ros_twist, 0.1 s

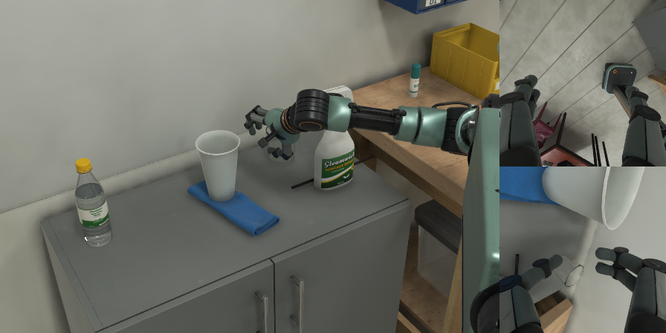R 559 -576 156, 60 -46 -65, 66 -17 73, 45, tips 0 -37 137, 12 25 131, -12 25 131. L 400 578 460, 0 0 -100, 0 -100 0, 126, tips 0 75 145, 12 -74 147, -12 -74 147. Camera 222 686 979, 23 -79 -57, -97 -26 -3

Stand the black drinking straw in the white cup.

right_twist: {linear: {x: -0.096, y: -0.044, z: -0.156}, angular: {x: 0.71, y: 0.82, z: -0.65}}
right_gripper: {position: 0.031}
right_thumb: {thumb_x: 0.000, thumb_y: 0.016, thumb_z: 0.003}
right_index: {index_x: 0.000, index_y: 0.000, index_z: 0.000}
right_middle: {middle_x: 0.000, middle_y: 0.000, middle_z: 0.000}
left_twist: {linear: {x: 0.001, y: 0.000, z: 0.000}, angular: {x: 0.00, y: 0.00, z: 0.00}}
left_gripper: {position: 0.126}
left_thumb: {thumb_x: 0.000, thumb_y: 0.000, thumb_z: 0.000}
left_index: {index_x: 0.000, index_y: 0.000, index_z: 0.000}
left_middle: {middle_x: 0.000, middle_y: 0.000, middle_z: 0.000}
